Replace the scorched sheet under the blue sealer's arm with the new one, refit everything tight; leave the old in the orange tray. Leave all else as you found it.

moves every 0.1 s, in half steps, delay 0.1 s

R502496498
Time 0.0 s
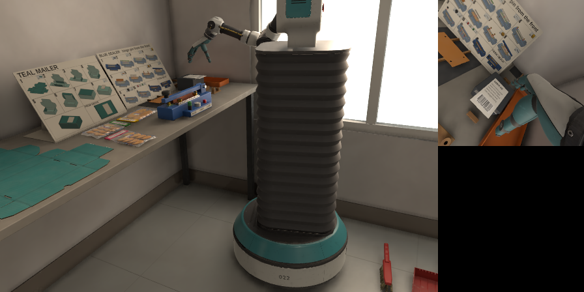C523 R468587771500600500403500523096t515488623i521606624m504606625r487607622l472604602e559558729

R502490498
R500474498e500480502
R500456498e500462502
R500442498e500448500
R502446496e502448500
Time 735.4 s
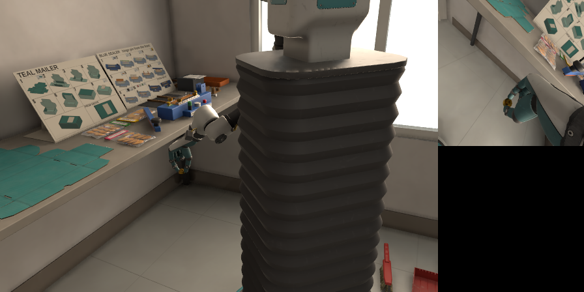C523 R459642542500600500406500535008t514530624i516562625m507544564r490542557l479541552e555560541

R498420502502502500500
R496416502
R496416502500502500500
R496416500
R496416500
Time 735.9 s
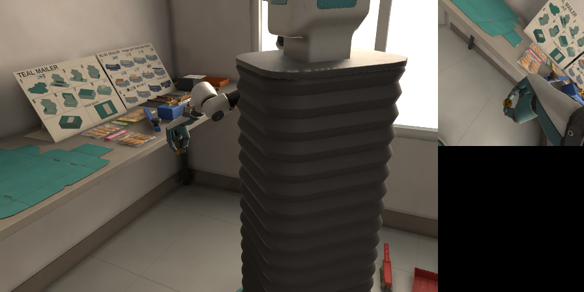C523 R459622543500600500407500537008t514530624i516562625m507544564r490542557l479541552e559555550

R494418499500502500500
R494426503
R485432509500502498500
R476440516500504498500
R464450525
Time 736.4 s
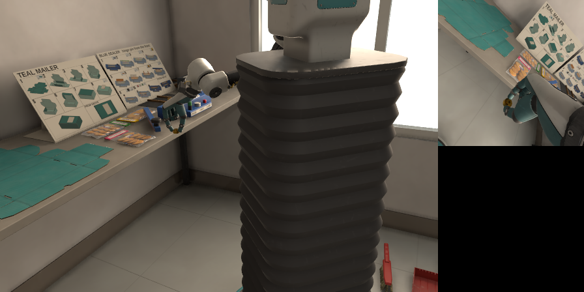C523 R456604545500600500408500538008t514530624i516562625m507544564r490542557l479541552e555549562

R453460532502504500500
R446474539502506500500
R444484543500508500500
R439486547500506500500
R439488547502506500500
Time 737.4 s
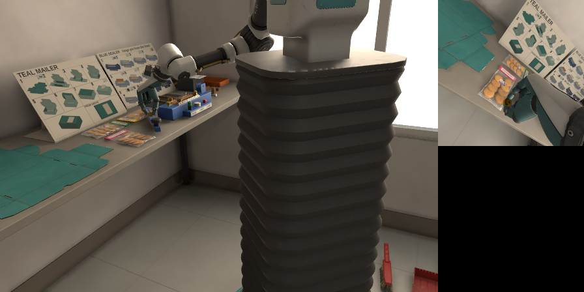C523 R431597566500600500412500547008t514530624i516562625m507544564r490542557l479541552e530539577

R481494512502502500500
R489494505
hold
R500496498500500502500
hold
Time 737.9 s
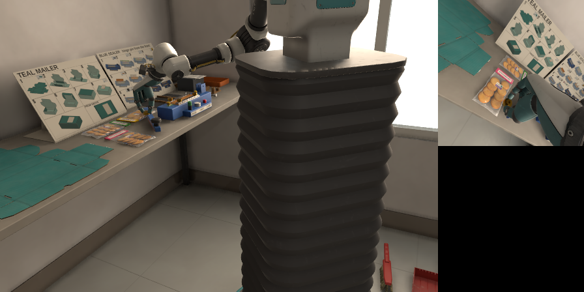C523 R428596568500600501412500548008t514530624i516562625m507544564r490542557l479541552e528539576

hold
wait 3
R500498496
hold
hold
hold
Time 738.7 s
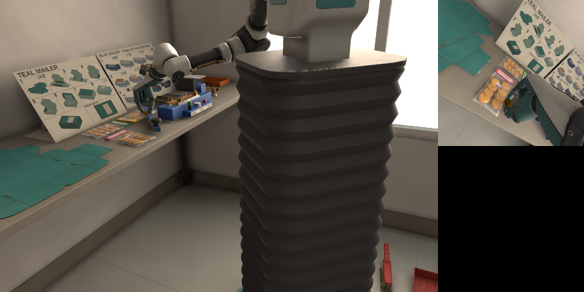C523 R428596568500600501412499548008t514530624i516562625m507544564r490542557l479541552e529539576

hold
B499497500
B498493500
B497489500
B496486499
R500498500 B495482499
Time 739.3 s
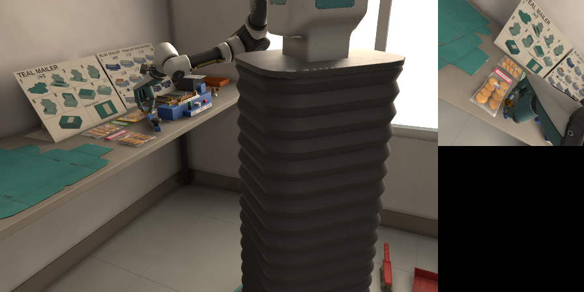C523 R428597572500600501412499548008t514530624i516562625m507544564r490542557l479541552e529539581

B495479499
B494476499
B493474499
B492471499
B491468499
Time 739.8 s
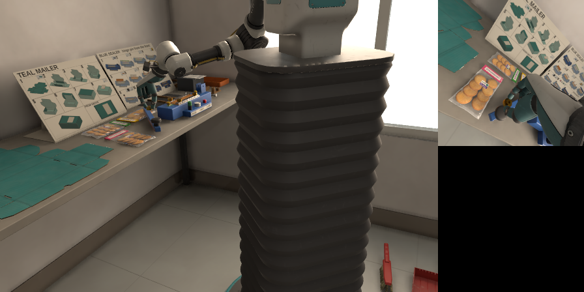C523 R428597587500600501412499548008t514530624i516562625m507544564r490542557l479541552e529539595

B491466499
B490464499
B490462499
B489461499
B489459498
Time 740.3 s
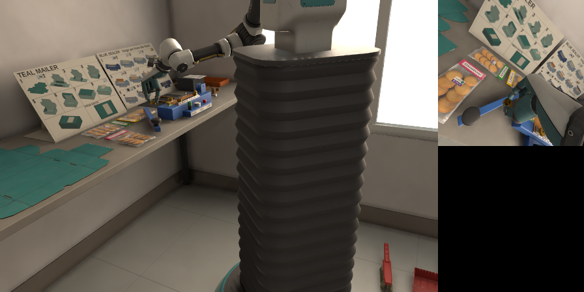C523 R428597608500600500413499548008t514530624i516562625m507544564r490542557l479541552e529539616

B489458498
B488458498
B488458499
B489457499
B489457498
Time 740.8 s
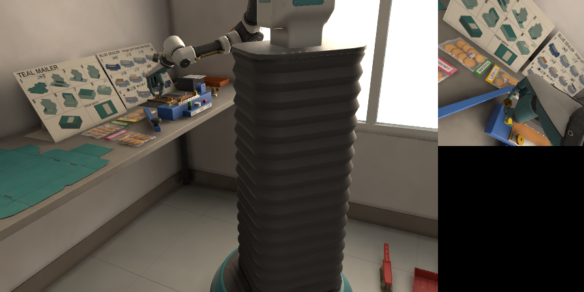C523 R429596633500600501413499549008t514530624i516562625m507544564r490542557l479541552e529539640

B489459498
B489459499
B489461499
B489462499
B490463499
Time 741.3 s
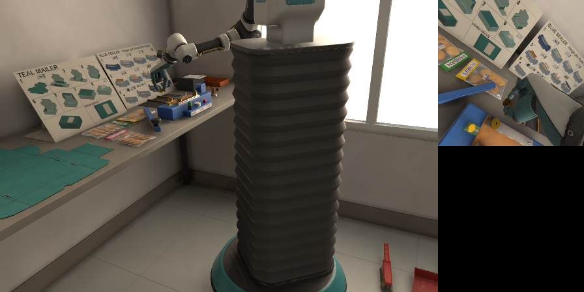C523 R429597657500600500413499549008t514530624i516562625m507544564r490542557l479541552e530539663

B491465499
B491468498
B492471499
B493474499
B494477499
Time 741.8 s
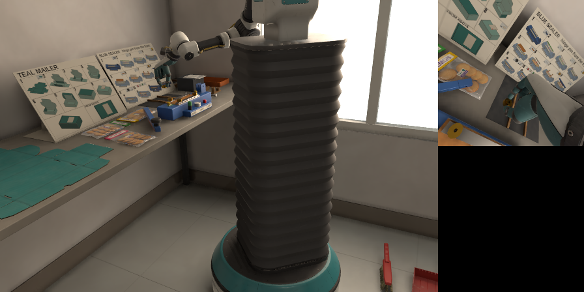C523 R430597675500600500413499550008t514530624i516562625m507544564r490542557l479541552e530539681

B494479499
B495482500
B496486500
B497490499
B498493499
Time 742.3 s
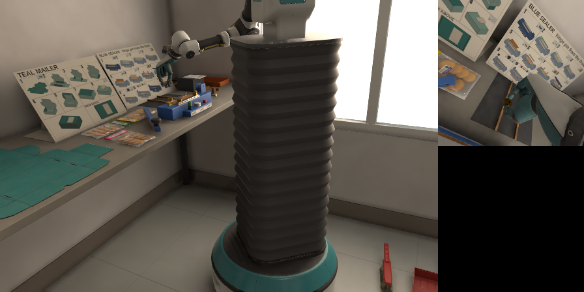C523 R430597685500600500413500550008t514530624i516562625m507544564r490542557l479541552e531539690

hold
hold
R498498498502500498500
R499506510509500495500
R502514522517500490500
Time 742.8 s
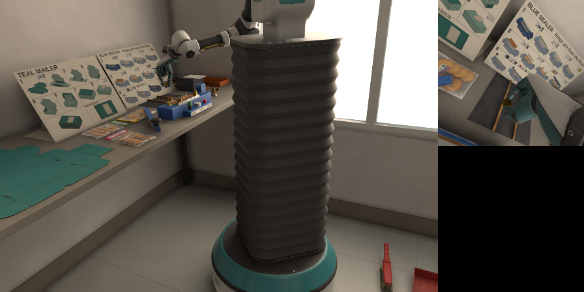C523 R430597686501600503413499550008t514530624i516562625m507544564r490542557l479541552e530540690

R503522530523502486500
R503524532528502484500
R503526532530502483500
R503526532532500483500
R503526532530500483500
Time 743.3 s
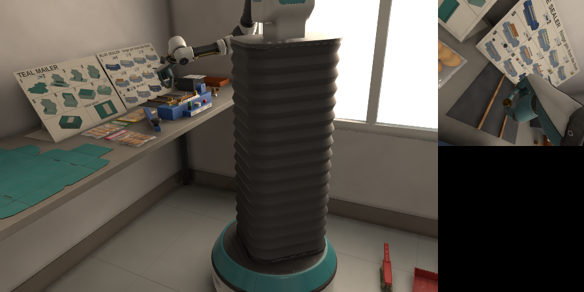C523 R431603696515596525414500551008t514530624i516562625m507544564r490542557l479541552e526550679

R505526533530502483500
R503526528530502483500
R504524524528500484500
R502522520523500486500
R500520518523500488500
